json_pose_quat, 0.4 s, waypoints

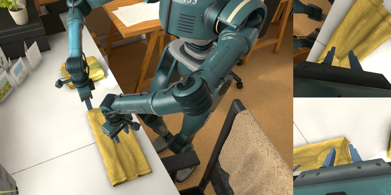R 455 -140 74, -4 6 -100, -28 -96 -5, 43. L 436 77 64, -13 -1 -99, 98 15 -13, 42. Base. Camera 726 572 931, -42 -51 -75, -77 63 1
{"right": {"position": [0.455, -0.140, 0.074], "rotation": [0.027, -0.989, 0.142, 0.022], "gripper": 0.043}, "left": {"position": [0.436, 0.077, 0.064], "rotation": [0.047, -0.649, -0.758, 0.046], "gripper": 0.042}, "base": [0.000, 0.000, 0.000]}

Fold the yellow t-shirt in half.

{"right": {"position": [0.457, -0.138, 0.064]}, "left": {"position": [0.381, -0.006, 0.062], "rotation": [0.008, -0.476, -0.879, 0.024]}}
